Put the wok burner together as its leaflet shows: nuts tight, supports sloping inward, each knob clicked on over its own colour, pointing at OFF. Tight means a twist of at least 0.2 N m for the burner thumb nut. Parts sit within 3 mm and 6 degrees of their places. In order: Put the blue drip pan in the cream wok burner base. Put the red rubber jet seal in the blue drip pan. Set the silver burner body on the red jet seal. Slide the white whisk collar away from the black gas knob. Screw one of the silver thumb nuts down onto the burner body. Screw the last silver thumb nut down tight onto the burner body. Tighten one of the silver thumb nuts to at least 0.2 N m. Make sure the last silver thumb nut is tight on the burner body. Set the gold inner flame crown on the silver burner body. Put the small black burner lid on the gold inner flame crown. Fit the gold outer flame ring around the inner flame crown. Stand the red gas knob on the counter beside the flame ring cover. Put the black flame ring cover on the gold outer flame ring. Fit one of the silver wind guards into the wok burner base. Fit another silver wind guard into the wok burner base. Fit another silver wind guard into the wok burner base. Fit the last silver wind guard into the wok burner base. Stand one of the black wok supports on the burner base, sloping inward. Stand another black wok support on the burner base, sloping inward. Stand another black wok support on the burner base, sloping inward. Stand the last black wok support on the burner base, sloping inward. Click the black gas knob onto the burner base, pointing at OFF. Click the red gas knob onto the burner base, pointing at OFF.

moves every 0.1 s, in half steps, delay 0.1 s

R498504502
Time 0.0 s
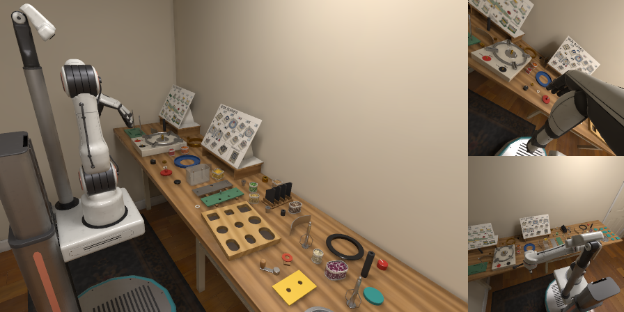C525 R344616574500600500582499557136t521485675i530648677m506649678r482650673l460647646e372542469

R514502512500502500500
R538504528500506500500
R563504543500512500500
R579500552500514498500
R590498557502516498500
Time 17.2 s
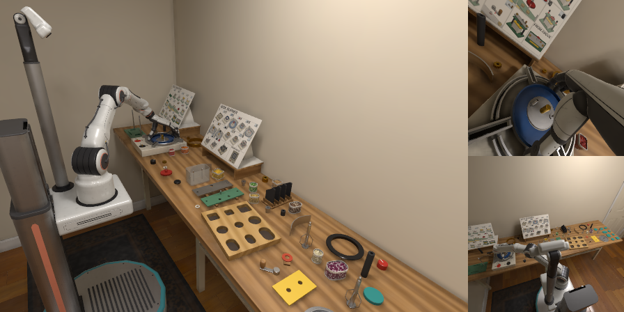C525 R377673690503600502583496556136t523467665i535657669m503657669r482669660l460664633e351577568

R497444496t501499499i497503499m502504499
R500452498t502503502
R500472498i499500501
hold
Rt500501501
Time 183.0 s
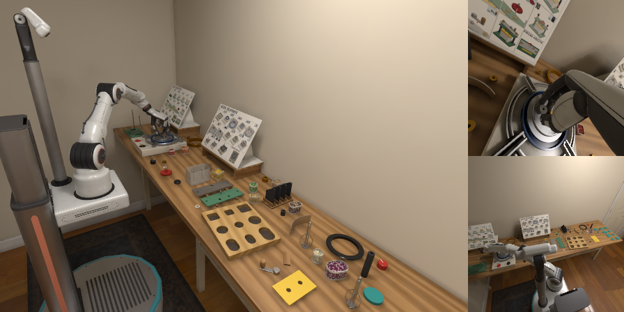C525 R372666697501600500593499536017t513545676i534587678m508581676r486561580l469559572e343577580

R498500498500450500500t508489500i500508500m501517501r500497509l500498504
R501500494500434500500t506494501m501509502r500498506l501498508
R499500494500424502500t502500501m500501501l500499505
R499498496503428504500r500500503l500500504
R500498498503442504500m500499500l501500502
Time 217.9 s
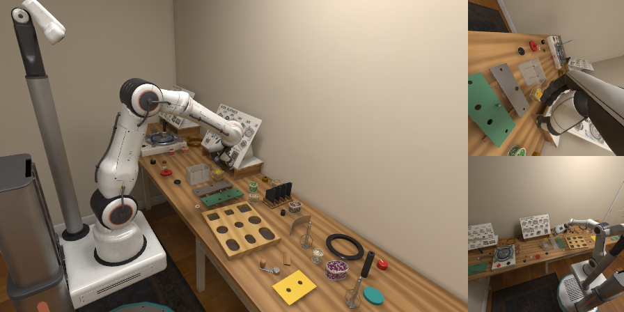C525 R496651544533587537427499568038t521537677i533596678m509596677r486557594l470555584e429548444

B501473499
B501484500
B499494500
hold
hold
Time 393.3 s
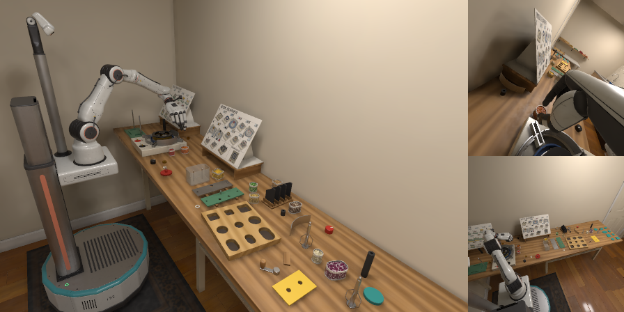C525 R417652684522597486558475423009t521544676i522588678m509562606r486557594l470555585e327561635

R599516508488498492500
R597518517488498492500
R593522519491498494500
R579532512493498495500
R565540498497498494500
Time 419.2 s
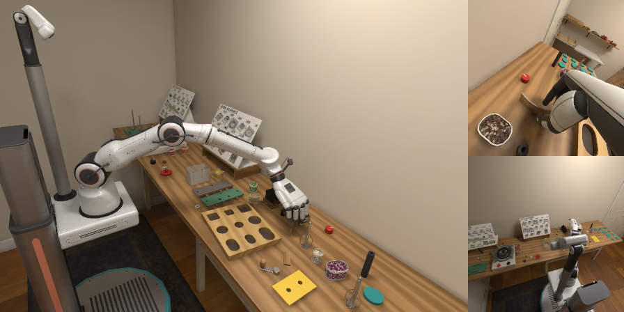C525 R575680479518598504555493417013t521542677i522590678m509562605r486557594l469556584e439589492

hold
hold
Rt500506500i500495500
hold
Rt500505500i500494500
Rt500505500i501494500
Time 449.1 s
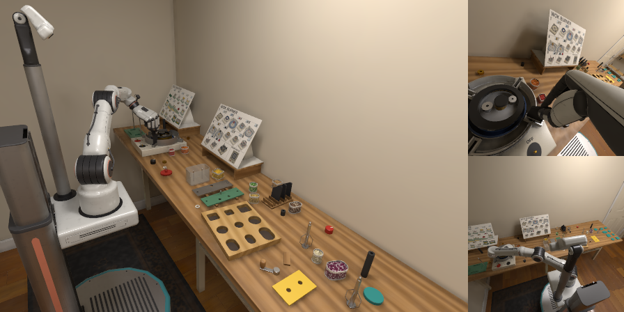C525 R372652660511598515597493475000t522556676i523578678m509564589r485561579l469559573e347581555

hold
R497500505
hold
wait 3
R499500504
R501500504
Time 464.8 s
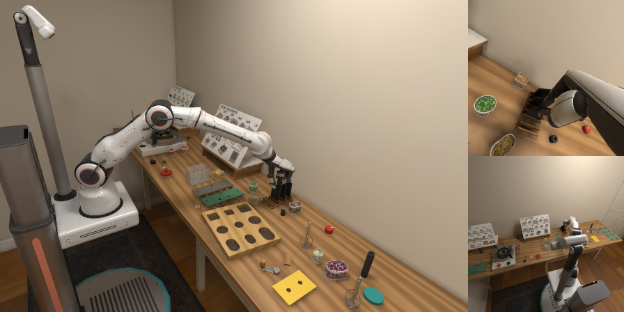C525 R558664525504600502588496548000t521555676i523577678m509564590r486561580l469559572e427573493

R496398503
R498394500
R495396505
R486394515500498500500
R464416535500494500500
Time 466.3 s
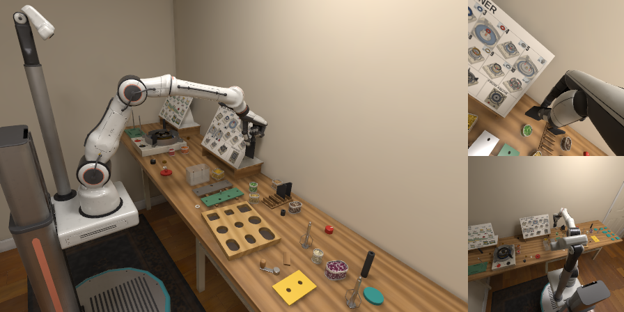C525 R523625562504600503577495564000t522555676i523577679m509564589r485561579l469559572e400553500

R425498579500488502500
R425498579500488502500
R423500579502488500500
R419502580502488500500
R421498580500488502500
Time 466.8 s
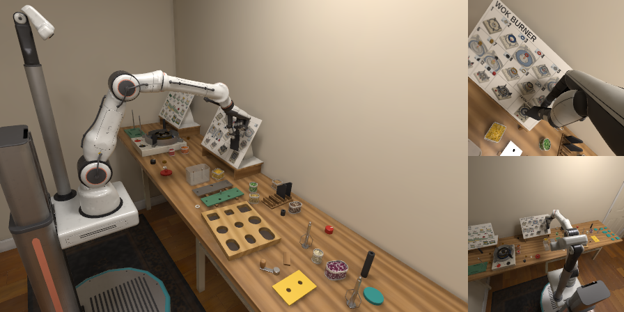C525 R503625584504600503569495572000t522555676i523577679m509564589r485561579l469559572e391550503

R422498582500490502500
R422502584500490502500
R424502581500488502500
R425500579500488500500
R423498579502488500500
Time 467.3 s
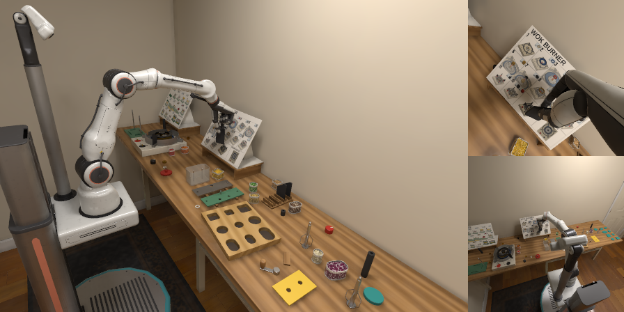C525 R482625606503600503561496579000t522555676i523577679m509564589r485561579l469559572e387550508

R421498580502488502500
R421500580500488502500
R423500577500488500500
R421500578502488500500
R424502575502488502500
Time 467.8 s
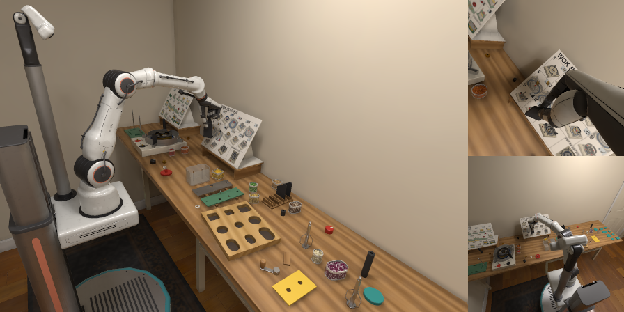C525 R462625628503600503551496586000t522555676i523577679m509564589r485561579l469559572e384551515

R425500577502488502500
R422498582502488500500
R422496582502488500500
R422498584500488502500
R424500581500488502500
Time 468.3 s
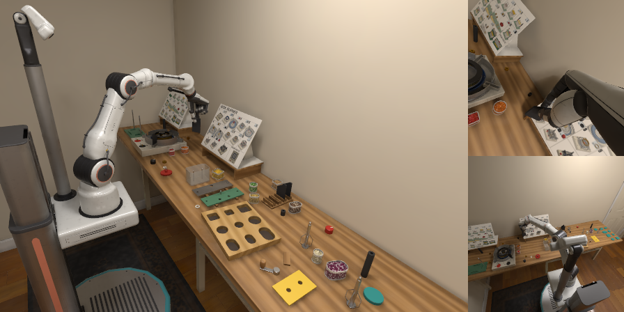C525 R441624649502600504541495591000t522555676i523577679m509564589r485561579l469559572e382556525

R423500579502488500500
R421500578502488500500
R419500578502488502500
R419502578502490502500
R421504580502490500500
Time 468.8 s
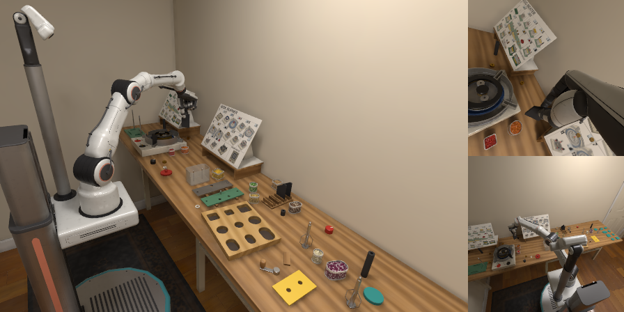C525 R420624670501600504531496595000t522555676i523577679m509564589r485561579l469559572e379565540

R433528567502490500500
R455558545502492500500
R476568527
R492560512
R499536504t506530487i506468485
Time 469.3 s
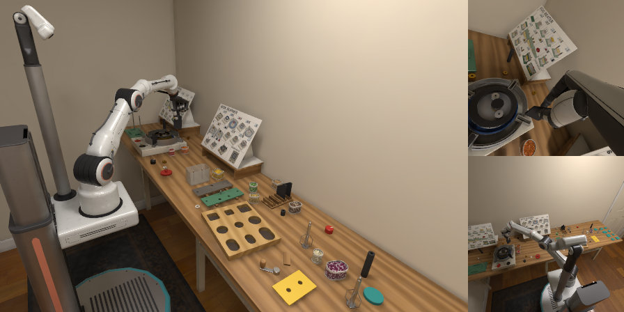C525 R406635685501600504524496597000t522555676i523577679m509564589r485561579l469559572e376576552

hold
R500500500502500500500
hold
hold
hold
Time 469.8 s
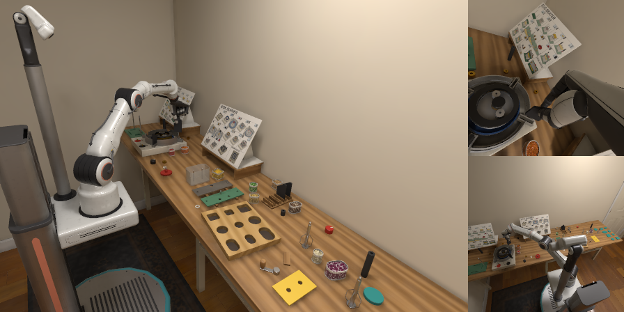C525 R406639685501600505524495597000t522554676i523577679m509564589r485561579l469559572e376575551

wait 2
R495512505501502496500
R493524505505504493500
R493534503503504493500
R494536503
R496538503
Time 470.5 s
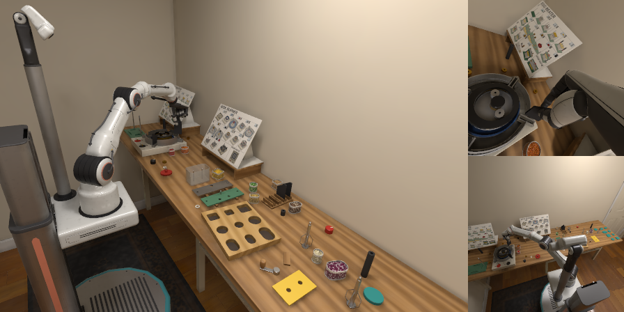C525 R405644685505600507526492596000t522554676i523577678m509564589r485561579l469559572e375574550

R498532502502500500500
R498518502
hold
hold
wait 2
R498502502
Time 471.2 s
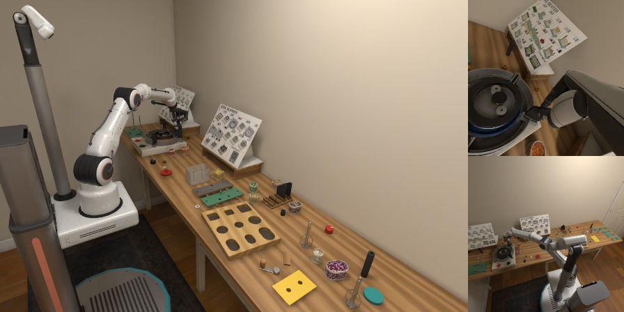C525 R406650685505600508526491596000t522554676i523577678m509564589r485561579l469559572e375575551

hold
hold
R496500503
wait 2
R496502503
R494508501
R494512499
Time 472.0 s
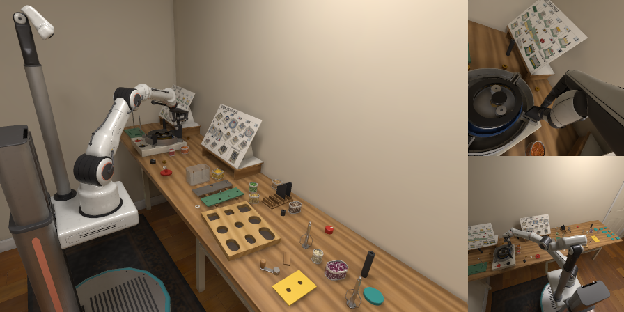C525 R406651685505600508526491596000t522554676i523577678m509564589r485561579l469559572e375575551

R494512499
R496510501
R496512501
R496512501
R496514501t505530488
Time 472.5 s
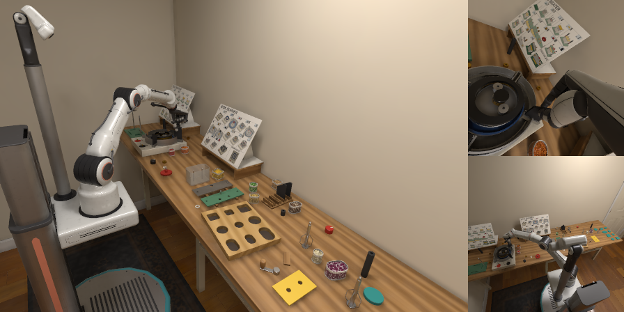C525 R405654685505600508526491596000t522554676i523577678m509564589r485561579l469559572e375575551

R496500503
hold
hold
hold
hold
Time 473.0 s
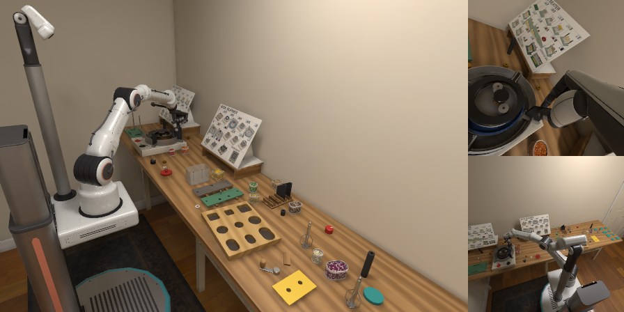C525 R405654685505600508526491596000t522554676i523577678m509564589r485561579l469559572e375575551

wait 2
R500500502
R502498502498500498500
R502502502
R498506502
R498510502
R498512502
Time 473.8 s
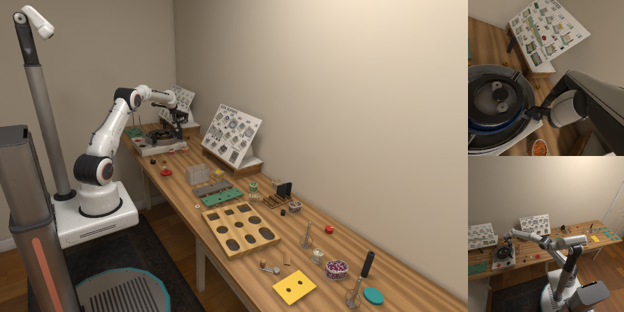C525 R406654685505600507526492596000t522554676i523577678m509564589r485561579l469559572e375575551

R496512503
R496512501
R496512501
R498510502
hold
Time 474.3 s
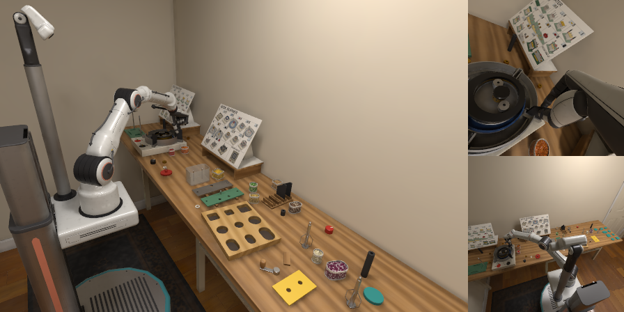C525 R406658685505600507526492596000t522554676i523577678m509564589r485561579l469559572e375576552

hold
Rt503523492i504476490
Rt501508498i501492497
R498504500t500499500i500501500l500500501
R498502500t500499500i500501500l500500501
R498500500t500498500i500501500l501500500
R498494502t500498500i500502500l501500500
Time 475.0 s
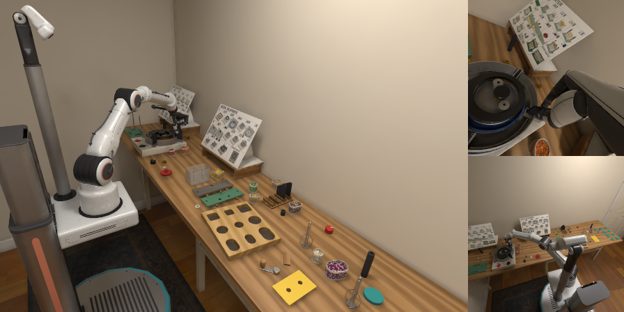C525 R406658685505600507526492596000t522552677i523579679m509564589r485561579l468559573e375576552

R496472503t500495499i499507499m500499502r500499502l501499501
R494452503t500492500i499511499m500500503l500500504
R494448501t500495500i499508500m500498510r501498508l500499505
R496458501m500499506r500498506l501499504
R498476500m499499509l502497507
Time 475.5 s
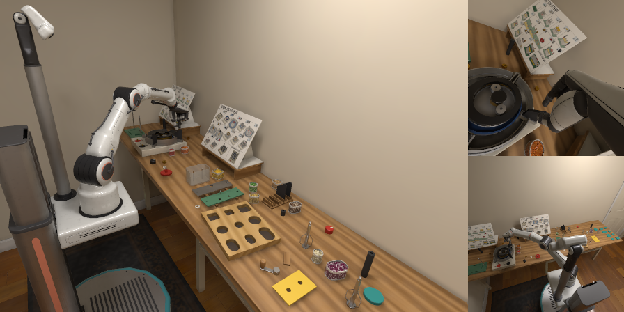C525 R406649684506600507526492596010t522545677i522589678m509563594r486559583l468558576e375574550

Ri500499500m499500507r500500503
Rm500500507r500500503l501498504
Rr500500503l500500502
R498498502t500502500i500498500r500499504l500500502
R503482495500502500500t500503499i500495499m499500500l501500501
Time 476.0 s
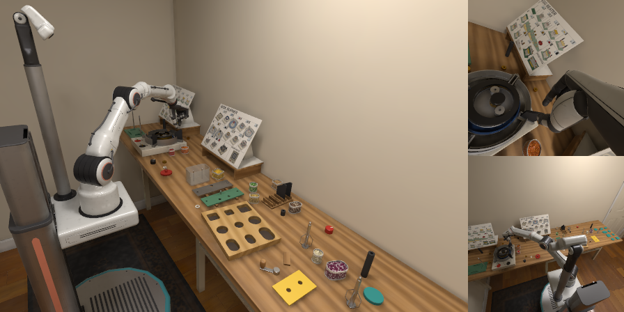C525 R406646684506600507526492596009t522544677i522589678m509562605r486558590l470555583e375573550

R513466481t500501500i500499500
R530472456498504498500r500500501
R548494432495508497500
R559502422497510496500
R562500419497508496500
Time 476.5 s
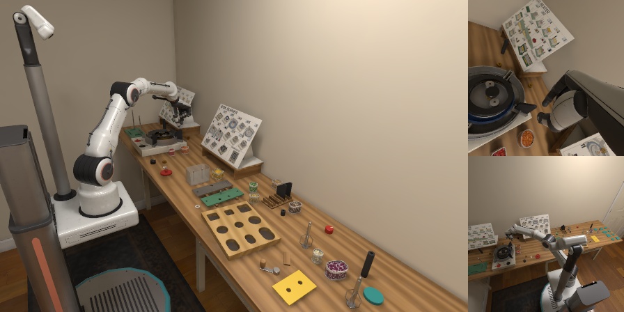C525 R413641675507600506530492595007t522546676i522587678m508562605r486557594l470555585e376566542

R562500417495508497500
R560502418493510497500
R558504420493510497500
R560504420495510497500
R560504418495508497500
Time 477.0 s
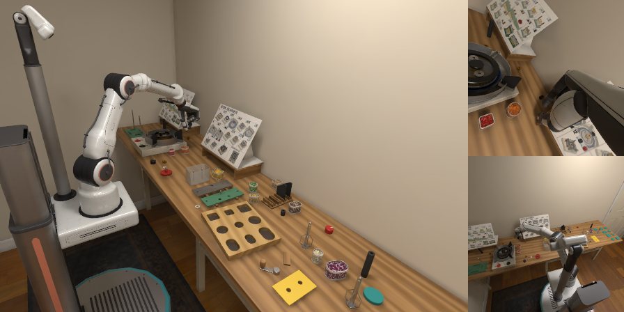C525 R431640652510599503537493593007t522546676i522587678m508562605r486557594l470555585e378556527

R558502418495508495500
R560500418495510495500
R560498418493510497500
R560500418493508497500
R558502418495508497500
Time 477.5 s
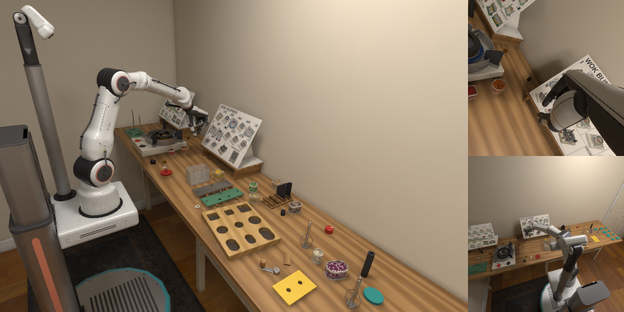C525 R448640629512599500545494589007t522546676i522587678m508562605r486557594l470555585e378549514

R560502416495510495500
R560504416495510495500
R560502418495510497500
R558500420495510497500
R558498420495508495500
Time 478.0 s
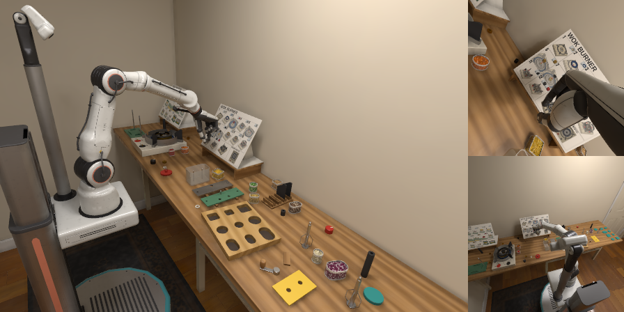C525 R466641605515599497552495585007t522546676i522587678m508562605r486557594l470555585e378546504

R560498420493508495500
R560498420495510497500
R554498421495510497500
R554498417495510495500
R556498418495510495500
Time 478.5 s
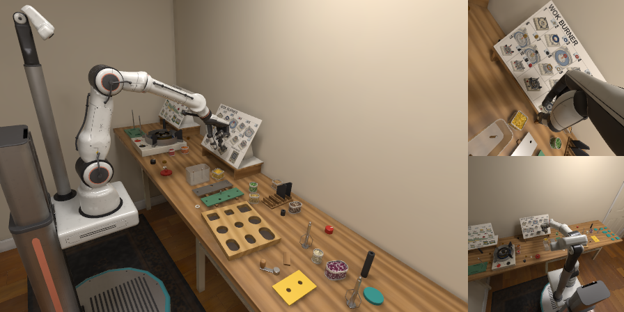C525 R483640583517598493558496581007t522546676i522587678m508562605r486557594l470555585e378545498

R558500420495508497500
R559500422495508497500
R559502422495510495500
R558504420495510495500
R560506418495510495500
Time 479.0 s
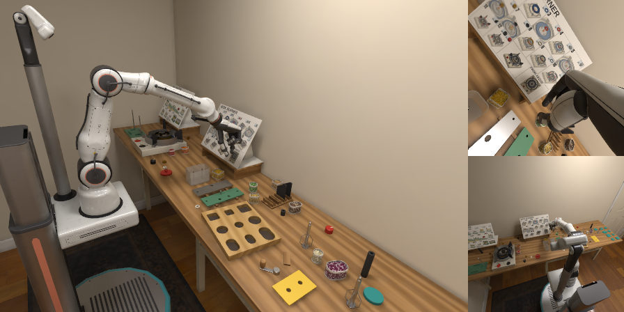C525 R501640557520597488565496576007t522546676i522587678m508562605r486557594l470555585e382545494

R558504420495510497500
R558502420495508497500
R558500420497508494500
R562498419495510495500
R562498419495510495500
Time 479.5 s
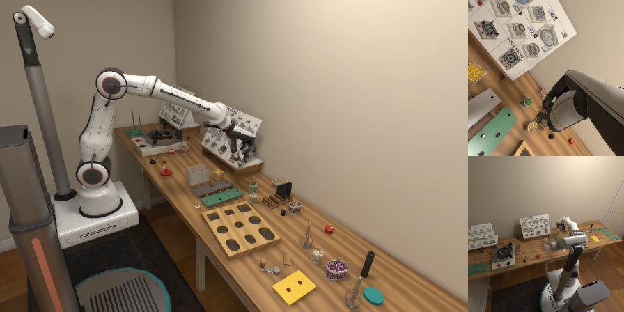C525 R517640536521597485570496571007t522546676i522587678m508562605r486557594l470555585e387547492

R559502424495510495500
R562502427497510494500
R574502448497510494500
R584502472495510495500
R588502512493510495500
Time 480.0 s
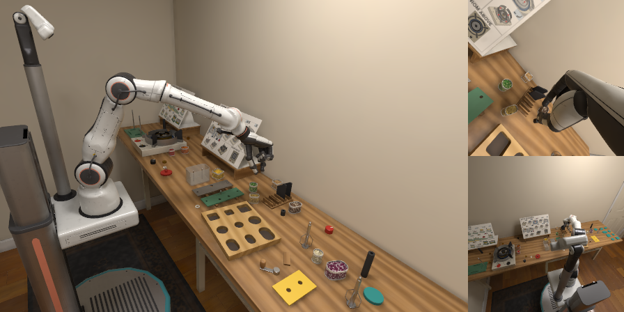C525 R536640516522596480577495564007t522546676i522587678m508562605r486557594l470555585e398551490

R584502547495510495500
R583504566495510495500
R579512565495508495500
R560540552497506494500
R537566534499504494500
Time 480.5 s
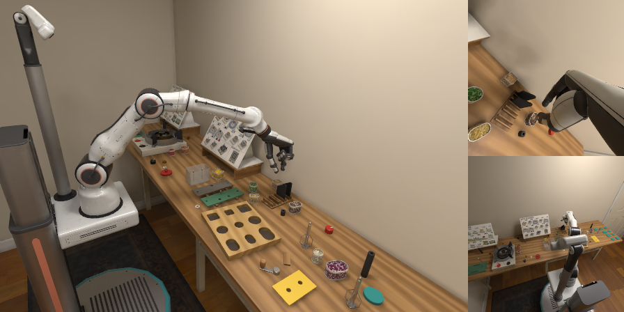C525 R560641525521594474582498557007t522546676i522587678m508562605r486557594l470555585e420566498

R513566518
R500550510
R493528507
hold
hold
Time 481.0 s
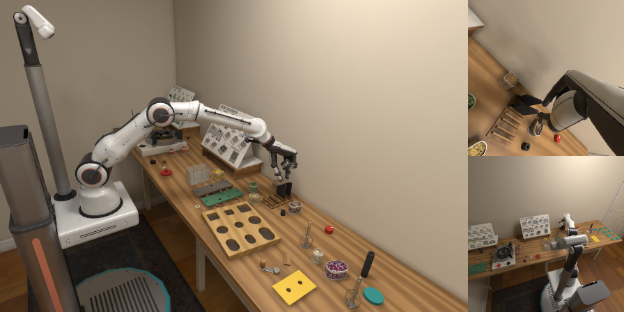C525 R566655529522594473583496555007t522546676i522587678m508562605r486557594l470555585e426573501

R496500503
hold
hold
hold
hold
R493522505
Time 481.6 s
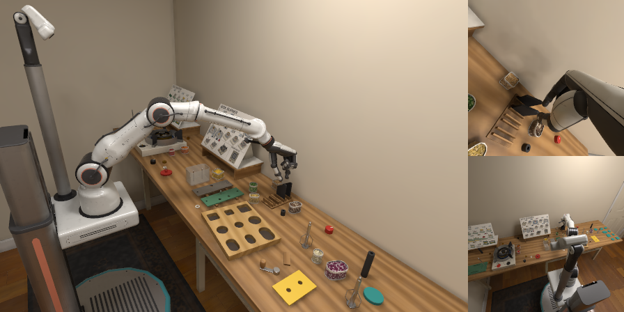C525 R566655529523594473583496556007t522546676i522587678m508562605r486557594l470555585e426573501

R492544510
R492552510
R494544503
R496536501
R496530501
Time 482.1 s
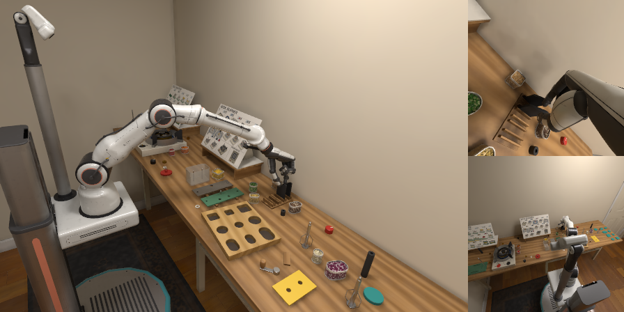C525 R566664531522594473583496556007t522546676i522587678m508562605r486557594l470555585e427575502

R494518501
hold
hold
hold
hold
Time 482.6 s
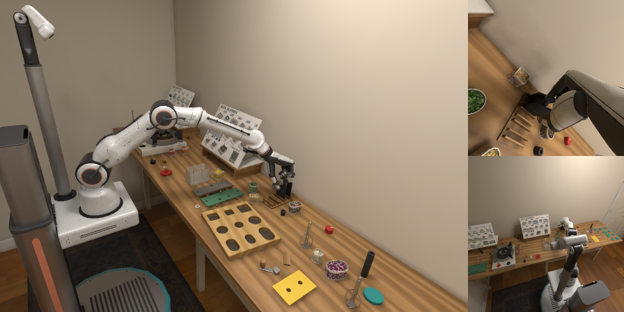C525 R565668530523594474583496556007t522546676i522587678m508562605r486557594l470555585e428576502

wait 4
Rt499505500i500495500
hold
Rt500505500i500494500m500500501
Rt500504500i500494500
R494500501t500504500i501494500
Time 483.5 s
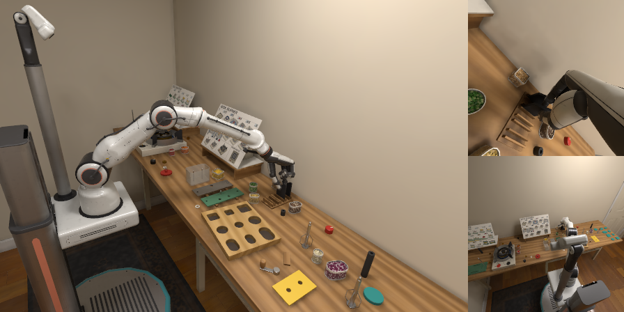C525 R565668530523594474583496556000t521551677i523581679m508562605r486557594l470555585e428576502

Rt500504500i501495500
Rt501504499i501494498m500500499
Rt501510496i502488495m501500496r500501497l500501497
Rt502517494i503483493m501499495r500500496l501500496
R496500501t502517494i503483493m500500495r500500496l501501496
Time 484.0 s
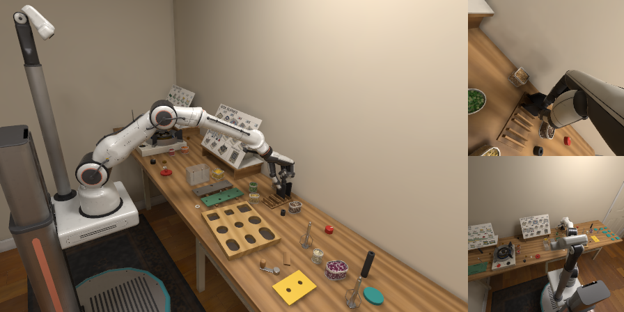C525 R565668530523594474583496556000t521553676i523577678m509562603r486557592l470556583e428576502

Rt502517494i503482493m500500495r500500496l501501496
Rm500500495r500500496l501501496
Rm500500496r500501496l500501497
Rm500500496r500501496l500501497
Rm500500496r500501496l500501497
